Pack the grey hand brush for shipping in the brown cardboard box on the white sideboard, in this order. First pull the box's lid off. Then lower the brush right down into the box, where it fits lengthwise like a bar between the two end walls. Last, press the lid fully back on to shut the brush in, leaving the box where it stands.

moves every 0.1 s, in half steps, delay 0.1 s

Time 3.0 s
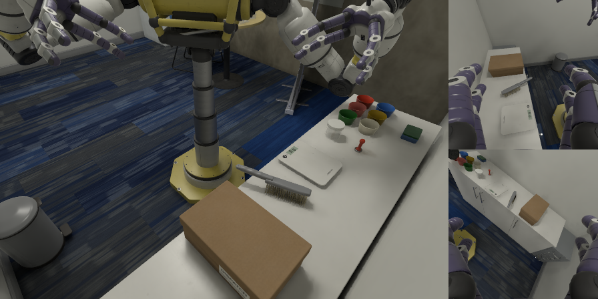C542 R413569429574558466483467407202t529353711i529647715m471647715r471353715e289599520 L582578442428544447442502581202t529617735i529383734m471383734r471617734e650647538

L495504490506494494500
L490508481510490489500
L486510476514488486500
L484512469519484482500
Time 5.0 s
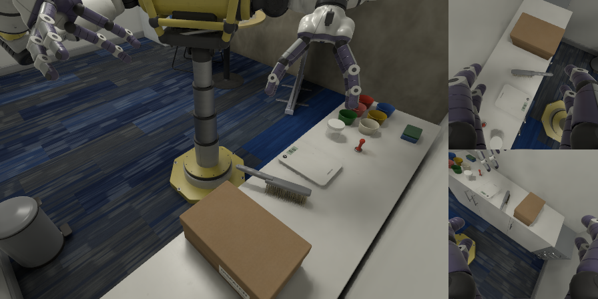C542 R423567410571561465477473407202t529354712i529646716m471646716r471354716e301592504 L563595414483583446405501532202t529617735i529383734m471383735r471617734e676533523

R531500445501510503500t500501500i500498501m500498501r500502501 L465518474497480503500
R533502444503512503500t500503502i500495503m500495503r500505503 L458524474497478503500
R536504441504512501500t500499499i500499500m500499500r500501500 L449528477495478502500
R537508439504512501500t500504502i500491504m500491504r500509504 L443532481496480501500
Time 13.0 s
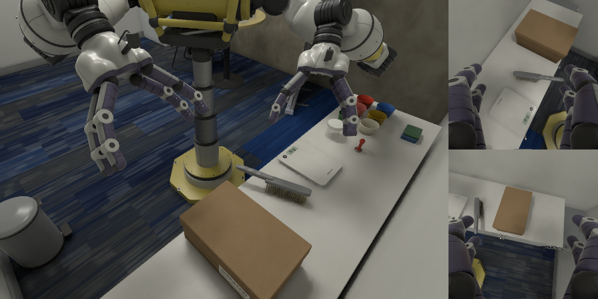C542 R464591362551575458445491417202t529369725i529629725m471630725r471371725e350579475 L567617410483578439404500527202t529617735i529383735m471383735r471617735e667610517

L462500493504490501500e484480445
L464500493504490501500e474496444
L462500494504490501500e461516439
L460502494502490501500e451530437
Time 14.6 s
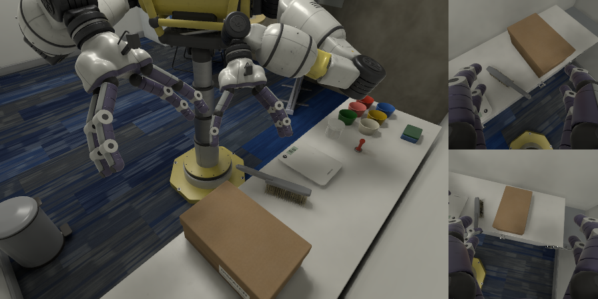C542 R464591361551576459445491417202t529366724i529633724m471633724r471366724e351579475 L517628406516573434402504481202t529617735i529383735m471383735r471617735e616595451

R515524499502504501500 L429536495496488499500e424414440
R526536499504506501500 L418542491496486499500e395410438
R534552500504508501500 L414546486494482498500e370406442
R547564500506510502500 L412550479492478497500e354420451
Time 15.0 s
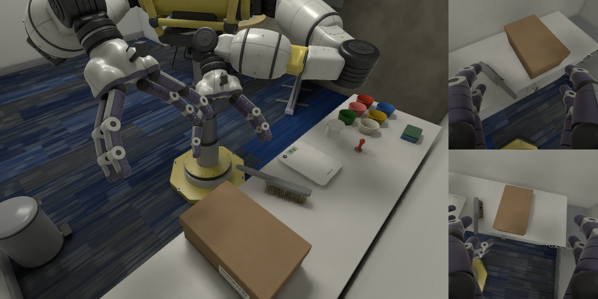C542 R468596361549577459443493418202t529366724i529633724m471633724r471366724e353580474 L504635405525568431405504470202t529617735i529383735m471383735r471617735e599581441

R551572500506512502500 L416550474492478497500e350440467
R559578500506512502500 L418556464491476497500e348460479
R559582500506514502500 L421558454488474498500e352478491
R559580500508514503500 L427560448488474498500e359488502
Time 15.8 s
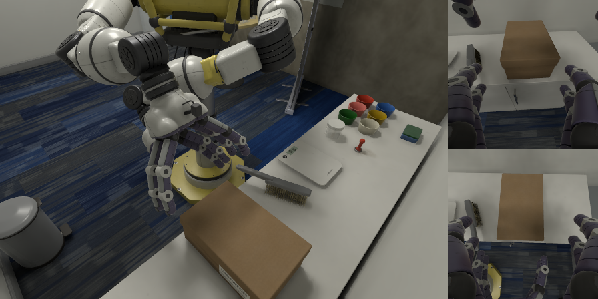C542 R489628361540583462431500428202t529366724i529633724m471633724r471366724e374589473 L475658387560549436426503433202t529617735i529383735m471383735r471617735e532566435

R515518501500502500500 L487516484500500506500e479482505
R506510500498502499500 L492510493501504504500e496490501
Le510494497
R501502503500500500500
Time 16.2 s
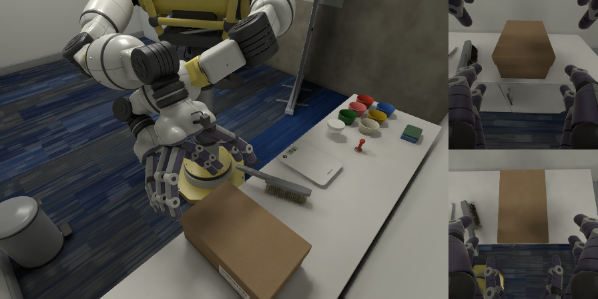C542 R492632361538584461429500430202t529366724i529633724m471634724r471366724e378589473 L471661382563547438429500429202t529617735i529383735m471383735r471617735e522563437

hold
R502498501
R503510497e501490498 L503506497500500500500
R507524492501500503500e508478495 L507516492497500497500
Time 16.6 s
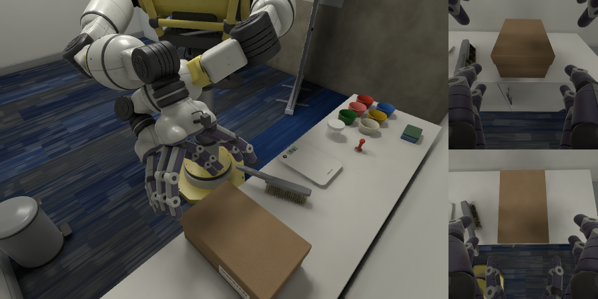C542 R493632361538584461429500430202t529366724i529633724m471634724r471366724e378590473 L471661383561548437428500430202t529617735i529383735m471383735r471617735e523563437

R516540487505500504500e527478495 L516526485494500494500
R522558480506500506500t500502501i500500501m500499501r500501501 L523538478491500490500
R522570474506500506500t500504502i500498501m500497501r500504502 L529544472491500490500
R523572477504500506500t500507503i500493503m500493503r500508503 L531542469492502493500
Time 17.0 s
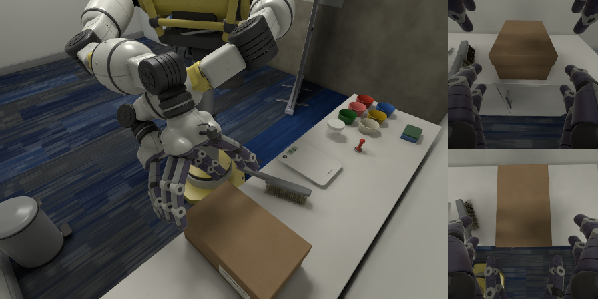C542 R495640358536586464429500430202t529366724i529634723m471634724r471366724e384587472 L475666379563543436429500430202t529617735i529383735m471383735r471617735e521567437

R517568483501502504500t500502501i500496502m500497502r500503502 L531532469493502495500
R513566488t500508504i500485507m500486506r500514506 L530528470e523526496
R507558492497502501500t500501502i500500502m500500502r500500502 L527524472e534526493
R504546495t500501502i500500502m500500502r500500502e508506503 L523516478e533522491
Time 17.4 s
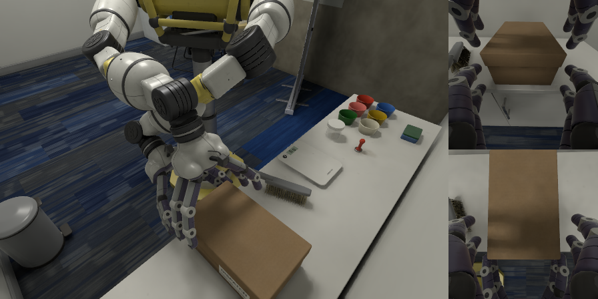C542 R499657354533588467429501430202t529374728i529624729m471624728r471377729e398590473 L482674372566537434429500430202t529617735i529383735m471383735r471617735e523575437

R503522497t500499501m500503500r500496500e500494500 L512508490e522514493
R500506500t500508503i500487505m500489504r500512504e494494498 L503502497
Rt500501500i500499500m500499500r500501500
Rt500500501i500500501r500499500 Lt500499500i500501500m500501500r500499500
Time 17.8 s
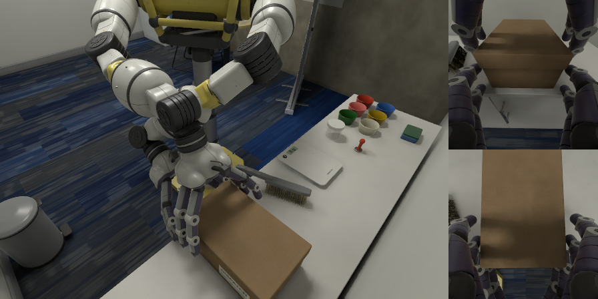C542 R500661354533588466429500430202t529378730i529621731m471621730r471379731e397589473 L484675370565537434429500430202t529617735i529383735m471383735r471617735e526577437

R500500500t500507504i500495503m500495504r500493497 Lt500488500i500512500m500512500r500488500
Rt500510505i500490504
Rt500511504i500488504m500491505r500498499 Lt500490500i500510500m500510500r500490500
Rt500507501i500489501m500503499 Lt500502501i500503502m500502502r500498502
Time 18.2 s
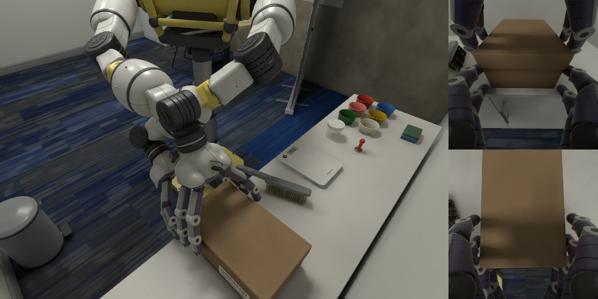C542 R500662354533588466429500430202t529384734i529616734m471619733r471373728e397589473 L484676370565537434428500430188t529606735i529393734m471395735r471605735e526577437

Rt500504500i500487501 Lt500491504i500521506m500517505r500483505
Rt500491497i500488500 Lt500478505i500538507m500534506r500466506
Rt500497500i500491503m500487505r500510504 Lt500472505i500544506m500540505r500460505
Rt500512504i500477506m500471509r500527509 Lt500470504i500546503m500536501r500468501
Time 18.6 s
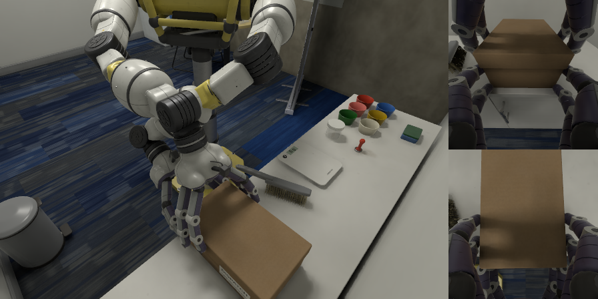C542 R500661353533588466429500430198t529383733i529606734m471622732r471373728e397589473 L484675370565538434429500430184t530605736i529396736m471410739r471589740e526577437

Rt500526507i500459507m500455510r500543511 Lt500469503i500548503m500526500r500474500
Rt500526506i500455506m500459508r500541510 Lt500471502i500544503m500524500r500476500
Rr500537510 Lt500476503i500538504m500519501r500481501
Rt500525506i500455505m500466507r500534509 Lt500483502i500529503m500509500r500492500
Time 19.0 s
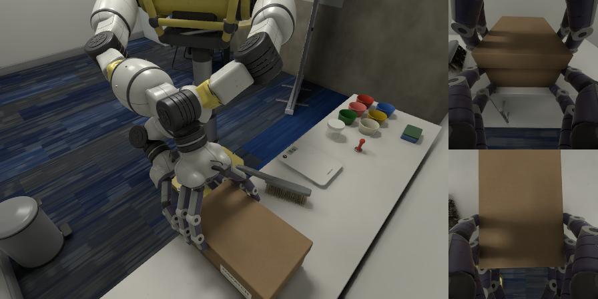C542 R500661354532589467429500430193t529386734i529604736m471608736r471384731e398588473 L484675370565538434429500430181t530603736i529396736m471412739r471587739e526577437

Lt500489502i500520503m500500499r500501499
Lt500493501i500514502m500494498r500507498
Lt500496501i500509502m500488498r500512498
R502500501 Lt500497501i500506501m500486498r500515497
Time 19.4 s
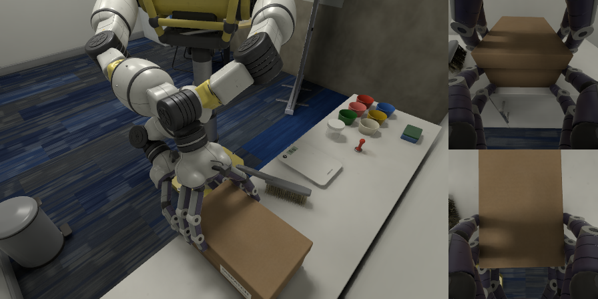C542 R500661354532589467429500430193t529386734i529604736m471607736r471384731e398588473 L484676370565538434429500430185t530605735i529395735m471408737r471593737e526577437

R502492501 Lt500498501i500505501m500488498r500507499
R502482501 Lt500499500i500504500m500496499r500503499
R500470500 Li500504501m500499500r500502500
R500458500 Lt499498501i500508502m500503501r500498500
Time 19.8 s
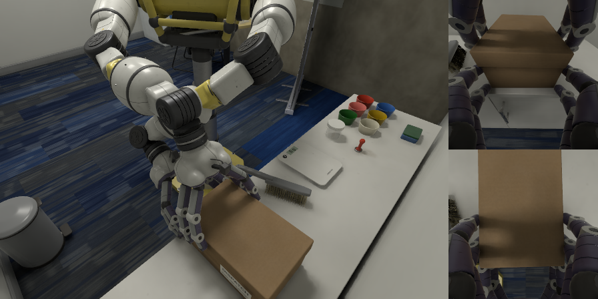C542 R500658354533588467429500430193t529386734i529604736m471607736r471385731e397587473 L484675370565537434429500430188t530606735i529393734m471397736r471601736e526577437

R501452498 Lt499494502i500513504m500508502r500493502
R501456498 Lt500489502i500520504m500515502r500486502
R502466501 Lt500482503i500529505m500523503r500478503
R500480500 Lt500480503i500530504r500481502
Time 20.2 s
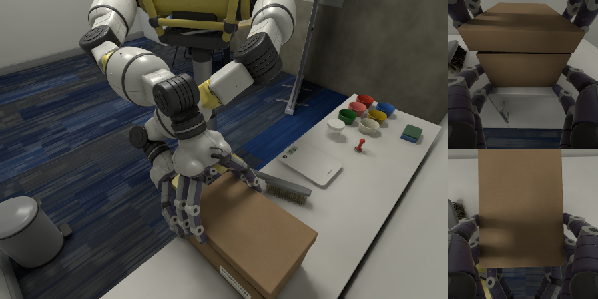C542 R500650354533588466429500430193t529386734i529604736m471607736r471385731e396583472 L484676370565537434429500430185t529606735i529396735m471405737r471593737e526577437

Lt500480502m500513501r500487500
Lt500484502i500523503m500502500r500494500
Lt500489502i500518503m500496499r500500499
Lt500493502i500513502m500493499r500504499
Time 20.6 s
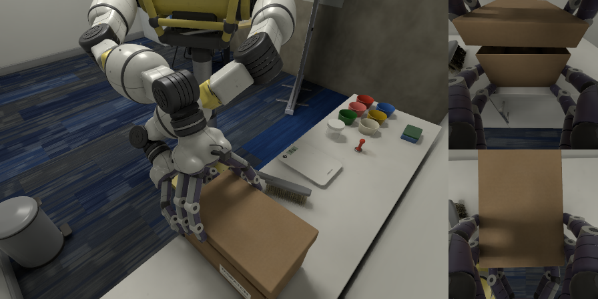C542 R500648354533588467429500430193t529386734i529604736m471607736r471385731e396582472 L484676370565538434428500430183t529604735i529395735m471411738r471589737e526577437

Lt500496501i500507502m500497500r500502500
Lt500499500i500501500m500501500r500500501
Lt500501500i500499501m500500501r500500501
Lt500504500i500497501m500498501r500503501
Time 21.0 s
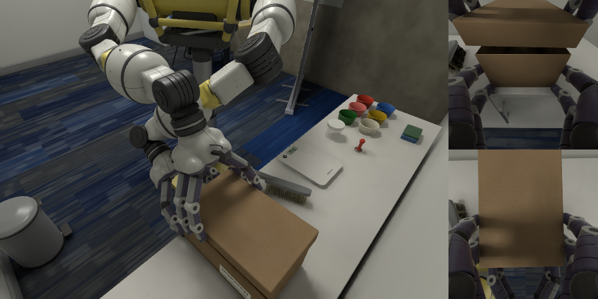C542 R500648354533588466429500430193t529386734i529604736m471607736r471385731e396582472 L484676370565538434428500430188t529606734i529393734m471409737r471591738e526577437

Lt500508500i500491500m500484500r500516499
Lt500508501i500490500m500477498r500524498
Lt500504501i500494499m500481497r500519497
Lt500504500i500499500m500490498r500510498
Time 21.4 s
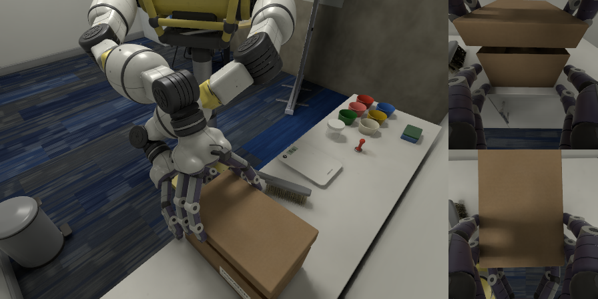C542 R500648354533588466429500430193t529386734i529604736m471607736r471385731e396582472 L484675370565537434428500430202t529615735i529383735m471390737r471611737e526577437

Lm500496499
Lt500502499m500498499r500502499
Lm500499499
Lt500499500
hold
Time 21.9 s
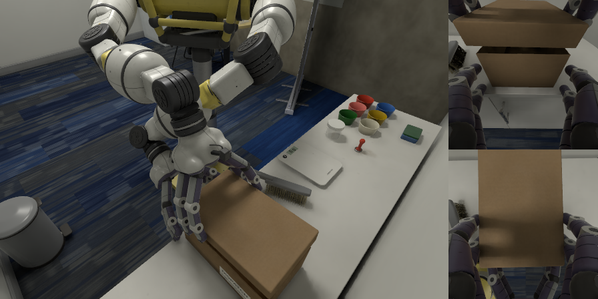C542 R500648354533588466429500430193t529386734i529604736m471607736r471385731e396582472 L484675370565537434428500430202t529617734i529383734m471384735r471616735e526577437

hold
R493498495t500526506m500468507r500532509 L494496506
R481496487 L486488514
R463490474 L473480528
R445488463 L462472539t500498500i500501500m500501500r500499500
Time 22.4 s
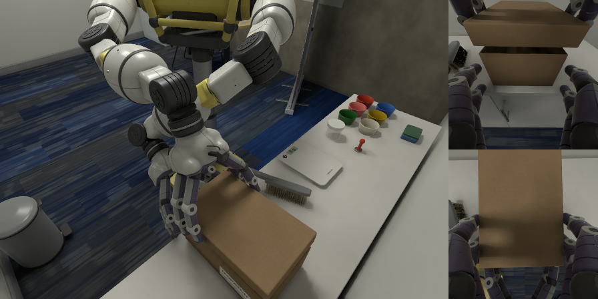C542 R497647352533588466429500430193t529386734i529604736m471607736r471385731e396581472 L482674372565537433428500430202t529617734i529383734m471384734r471617735e525577437

R428486452 L457466554t500497501i500504501m500504501r500496501e463470508
R413484447 L460460568502498501500t500494502i500509503m500509503r500492503e454448509
R406484453 L491464578503496503500t500495500i500504500m500505500r500496500e466422507
R402486464 L534474576506492506500t500496499i500504499r500496499e499420497
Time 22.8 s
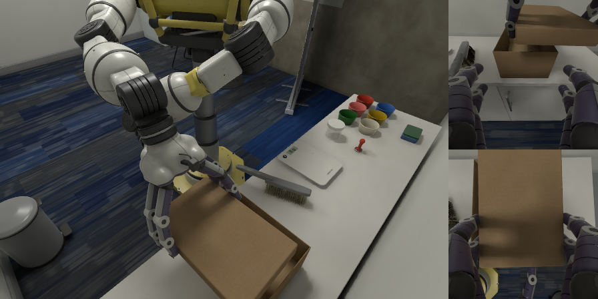C542 R479644341534588468429501429193t529386734i529604736m471607736r471385731e393577471 L475666387563539433428499431196t529611736i529390736m471391736r471611736e518566438

R396490475 L564484575508490507500i500500498m500500498r500494498e514414497
R389500489 L577494575511488506500t500497500i500503499m500503499r500497499e527428495
R387500499 L577490575509488505500t500495501i500502501m500502501r500499501e536442494
R388498504 L577488575511486506500t500491502i500515503m500514503r500488503e536444496
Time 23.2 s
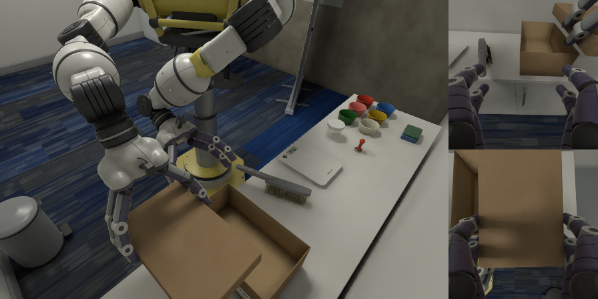C542 R459643338533588466429500430193t529386734i529604736m471607736r471385731e381578470 L487664401562544435429497430190t529608735i529392735m471393735r471606735e522552437

R394500506 L580488567512486507500t500496500i500505500m500505500r500494500e549448494
R392502505 L582484560514484509500t500492499i500508499m500508499r500492499e574458491
R402502507 L587476540514482514500t500494499i500506498m500506498r500494498
R414500507 L594466515517480517500t500493499i500509499m500509499r500491499
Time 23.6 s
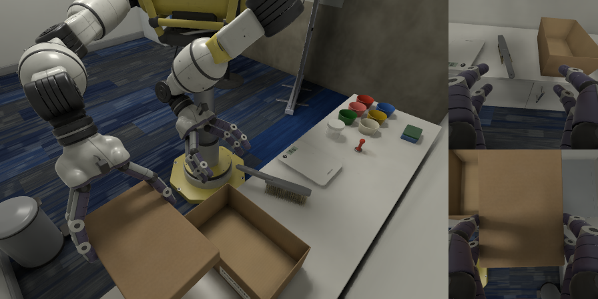C542 R433643339533588465428499430193t529386734i529604736m471607736r471385731e356582474 L506661416561555443434495425168t529597735i529403735m471403735r471596735e540539435

R437500505 L590460486520478520500t500494499i500510499m500510499r500490499
R457502501 L585458465522478523500t500492500i500511500m500511500r500489500
R476504502 L579454452521478525500t500493500i500512500m500512500r500488500
L581452448521478525500t500492500i500513500m500513500r500487500
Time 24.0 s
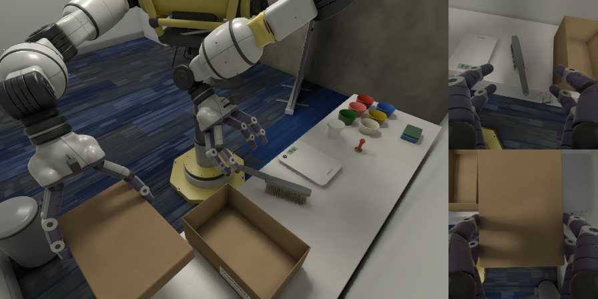C542 R423643339533588466429500430193t529386734i529604736m471607736r471385731e349582476 L524653411557572459445497417146t529588735i529417735m471417735r471582735e575529438

L578452450518480526500t500493500i500512500m500512500r500488500e653472543
L572458454516484525500t500492500i500512500m500512500r500488500
R500500500 L559464460514488520500t500492500i500512500m500512500r500488500
L548472468510490514500t500491500i500512500m500512500r500488500
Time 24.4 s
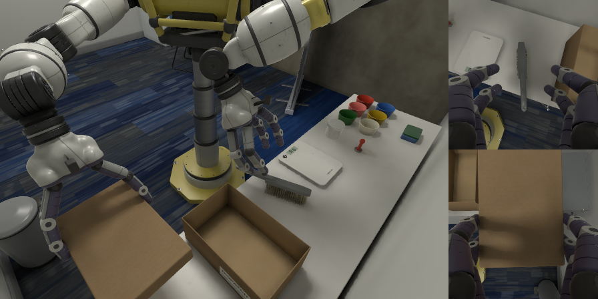C542 R423643340533588466429500430193t529386734i529604736m471607736r471385731e349582476 L537645403548584475454499411124t529579734i529430734m471430734r471569734e599525445

L532480477505492510500t500490500i500512500m500512500r500488500
L519488488501494504500t500490500i500512500m500512500r500488500
L510494495t500488500i500512500m500512500r500488500
L503500499498500499500t500488500i500512500m500512500r500488500
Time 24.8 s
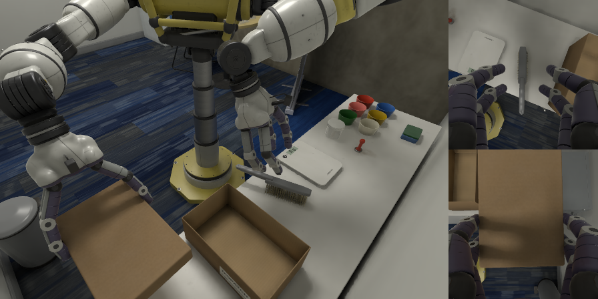C542 R423643340533588466429500430193t529386734i529604736m471607736r471385731e349582476 L543641400542589481459500409097t529567734i529444735m471445735r471555735e611526450

Lt500488500i500505500m500505500r500495500
L500500500t500488500i500505500m500505500r500495500
Lt500488500i500504500m500504500r500497500
Lt500498500i500506499m500506499r500494499
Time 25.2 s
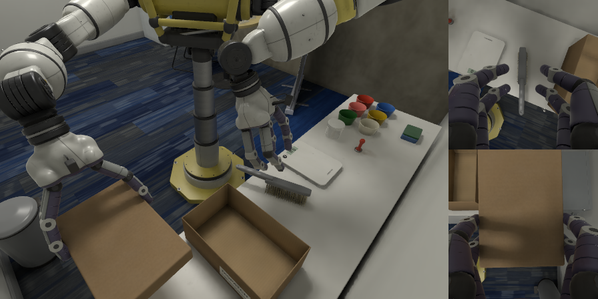C542 R423643340533588466429500430193t529386734i529604736m471607736r471385731e349582476 L543641399543588481459500409070t529549734i529454735m471454735r471545735e612526450

Lt500491498i500519496m500519496r500482496
Lt500496499i500505499m500505499r500495499
L503504499501500503500t500498500i500496501m500496501r500504501
L507512498504500506500t500501501
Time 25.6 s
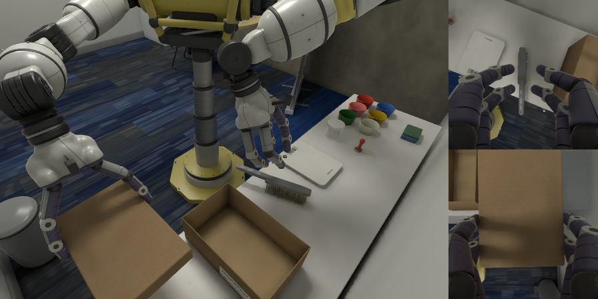C542 R422643340533588466429500430193t529386734i529604736m471607736r471385731e349582476 L543641399542589481459500409056t529544733i529462733m471462733r471537733e612526450

L512524496506500513500t500500501
L519536494508500520500
L524546492512500526500e572536530
Rt501527506r500531508 L529554491512500530500e578542537
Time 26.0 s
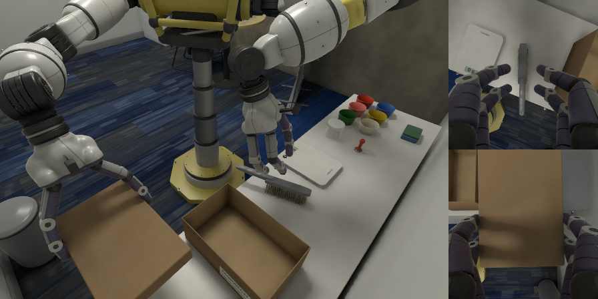C542 R422643340533588466429500430193t529386734i529604736m471607736r471385731e349582476 L545648399533593486459501409062t529544734i529457734m471457734r471543734e619530452

L527560491512500532500e575548538
L522564491509500527500
L515564493505500517500t500499500i500502500m500502500r500498500
L505562498501500509500t500495499i500507499m500507499r500493499
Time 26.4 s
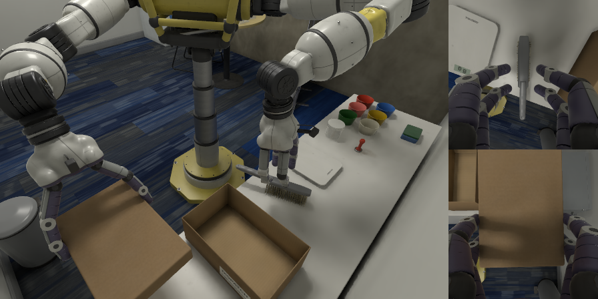C542 R423643340533588466429500430193t530386734i529605736m471607736r471385731e349582476 L549661397515599495459501409062t529544734i529456734m471457734r471543734e632539458

L502556501t500498500i500503500m500503500r500497500
L502542501i500499500m500499500r500501500
L500528500t500502501i500497501
hold
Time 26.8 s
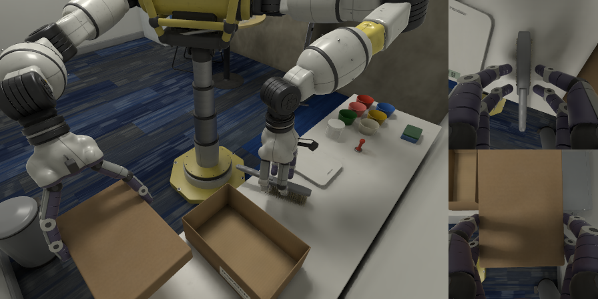C542 R423643340533588466429500430193t530386734i529605736m471607736r471385731e349582476 L550672397513599495459501409056t529541734i529459734m471459734r471540734e633545458

hold
L500498500
Lt500494500i500505500m500504501r500496501
hold
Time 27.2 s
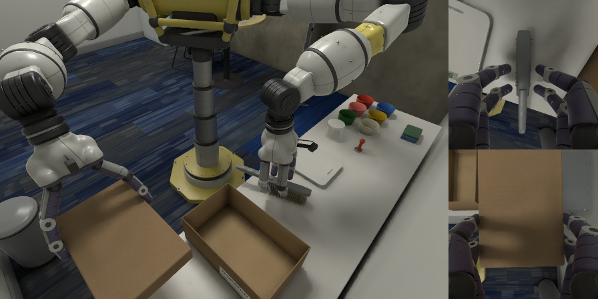C542 R423643340533588466429500430193t530386734i529605736m471607736r471385731e349582476 L550672397513599494459500409057t529541735i529459735m471458734r471541734e633546458

Lt500494500i500505500m500505500r500495500
Lt500494500i500505500m500506500r500494500
Lt500494500i500505500m500506500r500494500
Lt500494500i500505500m500505500r500495500
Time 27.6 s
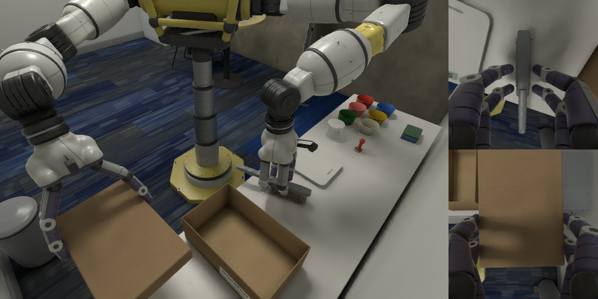C542 R423643340533588466429500430193t530386734i529605736m471607736r471385731e349582476 L550672397513599494459500409041t529532735i529465735m471465735r471534735e633546458

Lt500494500i500505500m500506500r500494500
Lt500495500i500505500m500506500r500494500
Lt500499500i500505500m500506500r500494500
Li500501500m500500499r500499500
